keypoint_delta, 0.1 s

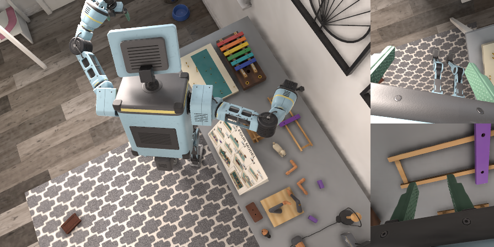R 359 1823 691, 0 100 0, 43 0 -90, 45. L -582 1519 1136, 0 100 0, 100 0 -9, 110. Base. Camera 1926, -12 95 30, 99 12 0

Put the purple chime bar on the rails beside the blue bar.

R530514461501500501500500500 L500499500
